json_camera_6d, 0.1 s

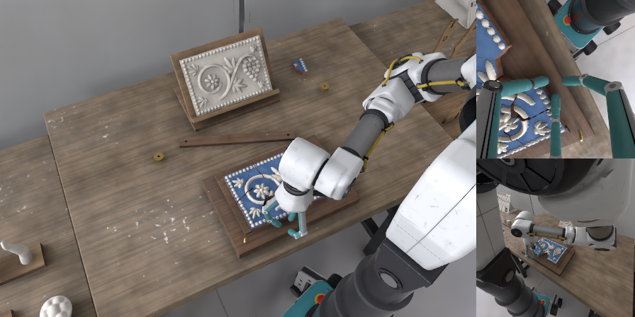R 123 165 1030, 0 55 84, -55 70 -46, 26, tips 0 -20 199, 17 10 200, -17 10 199. Base. Camera 997, 0 -55 -84
{"arm": {"position": [0.123, 0.165, 1.030], "rotation": [0.833, 0.466, -0.299, -0.553, 0.696, -0.457], "gripper": 0.026, "thumb": [0.000, -0.020, 0.199], "index": [0.017, 0.010, 0.200], "middle": [-0.017, 0.010, 0.199]}, "base": [0.000, 0.000, 0.000]}

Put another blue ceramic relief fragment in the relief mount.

{"arm": {"position": [0.121, 0.164, 1.031], "rotation": [0.833, 0.465, -0.298, -0.553, 0.697, -0.457], "gripper": 0.026, "thumb": [0.000, -0.019, 0.199], "index": [0.017, 0.010, 0.200], "middle": [-0.017, 0.009, 0.200]}, "base": [0.000, 0.000, 0.000]}
